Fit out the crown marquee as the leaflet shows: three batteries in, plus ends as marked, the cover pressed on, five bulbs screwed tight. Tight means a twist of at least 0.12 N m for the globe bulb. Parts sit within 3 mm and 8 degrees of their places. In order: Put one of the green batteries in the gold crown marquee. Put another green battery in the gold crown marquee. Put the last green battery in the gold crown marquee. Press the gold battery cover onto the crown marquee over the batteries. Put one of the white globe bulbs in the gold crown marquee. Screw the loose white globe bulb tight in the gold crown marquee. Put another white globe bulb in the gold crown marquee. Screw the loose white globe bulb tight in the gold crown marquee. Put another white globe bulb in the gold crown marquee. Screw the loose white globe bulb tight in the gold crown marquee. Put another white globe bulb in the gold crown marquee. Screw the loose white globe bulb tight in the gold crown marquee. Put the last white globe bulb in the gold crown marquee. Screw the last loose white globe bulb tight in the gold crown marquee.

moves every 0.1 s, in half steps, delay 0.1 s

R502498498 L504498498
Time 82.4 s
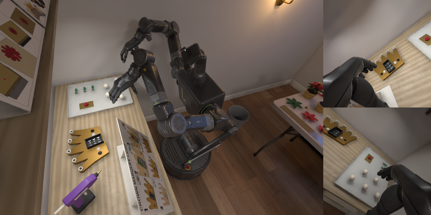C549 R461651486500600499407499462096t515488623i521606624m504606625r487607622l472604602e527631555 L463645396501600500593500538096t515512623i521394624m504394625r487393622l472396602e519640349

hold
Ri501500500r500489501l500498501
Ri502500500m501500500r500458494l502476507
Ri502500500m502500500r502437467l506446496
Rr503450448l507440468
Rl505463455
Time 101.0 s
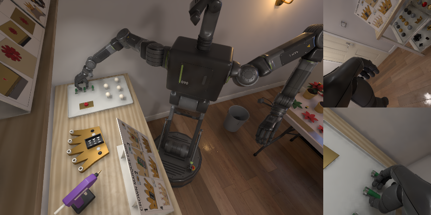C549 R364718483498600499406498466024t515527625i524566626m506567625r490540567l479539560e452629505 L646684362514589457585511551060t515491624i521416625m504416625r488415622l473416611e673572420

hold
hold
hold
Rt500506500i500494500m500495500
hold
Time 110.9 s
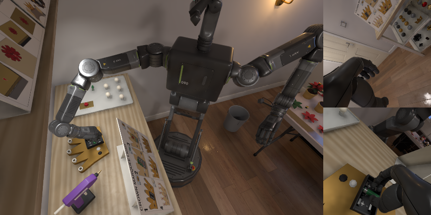C549 R415709371500600500589499545016t516531624i524562626m506561625r490541560l478540553e422625415 L646684362514589457585511551060t515491624i521416625m504416625r488415622l473416611e673572420

Rr500500502l500500502
Rr500500502l500500503
Rt499501501r500500502
Rr500500502l500500503
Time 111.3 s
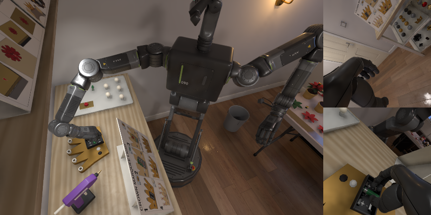C549 R415709371500600501589499545016t515531624i524562626m506562625r490541563l478539558e422625415 L646684362514589457585511551060t515491624i521416625m504416625r488415622l473416611e673572420

Rr500500502
Rr500500502
hold
R500500498r500500501
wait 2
Rt500505500i500495500m500497500
R498502498t500507500i500494500m500495500
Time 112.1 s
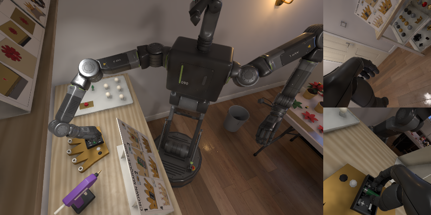C549 R415709371500600501589499545015t515532625i524562626m506562625r490541566l478539559e422625415 L646684362514589457585511551060t515491624i521416625m504416625r488415622l473416611e673572420

Ri499493500m500495500
R500504498t500506500i499493500m500495500
R500504498t500506500i500494500m500495500
R500506498m500495500
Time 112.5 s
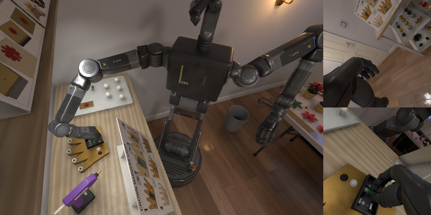C549 R414710371500600501589499545000t515541625i524553626m506555626r490541566l478539559e422625415 L646684362514589457585511551060t515491624i521416625m504416625r488415622l473416611e673572420

R500508498t500504498i499496498m500499499
R500510500t501508497i499495498m500497498r500500498l501500499
R498512500r500500497l501500497
R498514498
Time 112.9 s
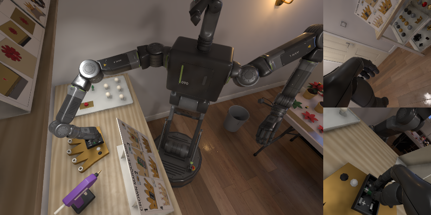C549 R414711371500600500589500545000t515542625i524552626m507554625r490541565l479539559e423626415 L646685362514589457585511551060t515491624i521416625m504416625r488415622l473416611e673572420

R498516498r500500497
R498514498l500501498
R498500498
hold
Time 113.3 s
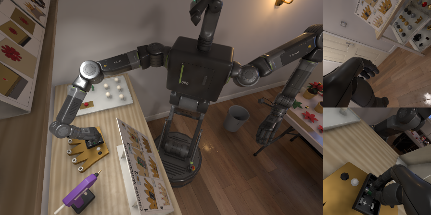C549 R414712371500600500589500545000t515543624i524551626m507555625r490541561l479540555e423627414 L646685362514589457585511551060t515491624i521416625m504416625r488415622l473416611e673572420

hold
Rt501506498m499497499r500501499
hold
hold
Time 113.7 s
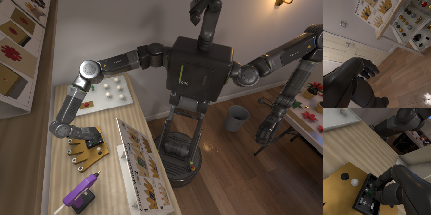C549 R414712372500600501589499546000t515544624i524551626m506554625r490541560l479540555e423627414 L646684362514589457585511551060t515491624i521416625m504416625r488415622l473416611e673572420

R500482498m500498499
R500460498500502500500t501499499i500502499m500502499r500500502l500500501
R497432506500510500500t501489500i501509500m500509500r500499504l500499503
R494412517500522500500t500484501i500511500m500512501r500499505l500498503
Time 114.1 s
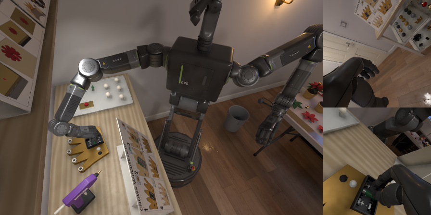C549 R414704372500600500590500543000t515541624i525553625m506556624r491541562l479540556e421623419 L646684361514589457585511551060t515491624i521416625m504416625r488415622l473416611e673572420

R488404536500550500500t500486501i500513501m500510501r500499503l501499503e475454592
R484410552500578498500i499508500r500500502l500500502e480460628
R480428565500594498500
R478448565500596498500
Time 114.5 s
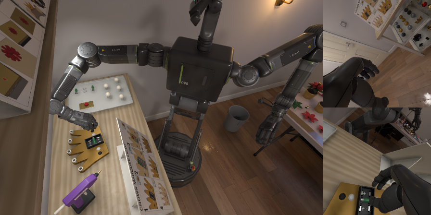C549 R411685384500600500599500487024t515528625i524566625m506566625r491540566l478539559e418615443 L646684362514589457585511551060t515491624i521416625m504416625r488415622l473416611e673572420

R478462565502598498500
R482470561502598498500
R481478561500598498500
R483482559500596500500e557518628
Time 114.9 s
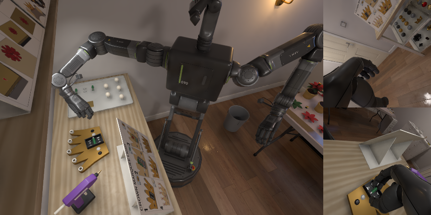C549 R406680397501600499567499426024t515528625i524566625m506566625r491540566l478539559e424617473 L646684362514589457585511551060t515491624i521416625m504416625r488415622l473416611e673572420

R481486561500596500500e566518621
R481490559500596500500e570510608
R481492557500596500500e570496592
R483490555500596500500e569482580
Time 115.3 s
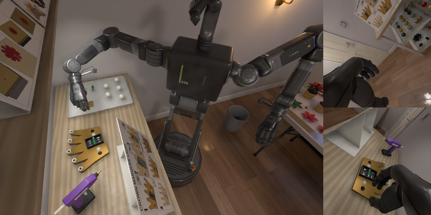C549 R402678410500600499503499400024t515528625i524566625m506566625r491540566l478539559e438619495 L646684362514589457585511551060t515491624i521416625m504416625r488415622l473416611e673572420

R484490550498592500500e562472563
R488496548500590500500e557462553
R488496546500586500500e547470540
R487496544500584500500e543494535
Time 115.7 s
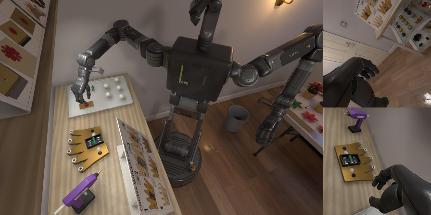C549 R400677419499600499450499414024t515528625i524566625m506566625r491540566l478539559e450612506 L646684362514589457585511551060t515491624i521416625m504416625r488415622l473416611e673572420

R486496546500588500500e536512528
R486500548500592500500e524522517
R482498551500596500500e511526509
R482500553500598500500e498522500
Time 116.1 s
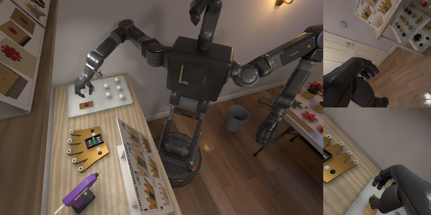C549 R397676430499600499408498462024t515528625i524566625m506566625r491540566l478539559e455616509 L646684362514589457585511551060t515491624i521416625m504416625r488415622l473416611e673572420

R483500555502598500500e489520491
R483500555502598500500e475514481
R480500553502598500500e466510474
R481500555502600500500e464512472
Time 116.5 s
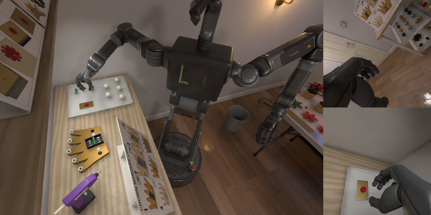C549 R393676442498600499405498530024t515528625i524566625m506566625r491540566l478539559e451619506 L646684362514589457585511551060t515491624i521416625m504416625r488415622l473416611e673572420

R481500557504598499500e464516468
R483504557504598498500e464504468
R483506557502596498500e461472467
R481510559502596498500e461450465 Le500498500
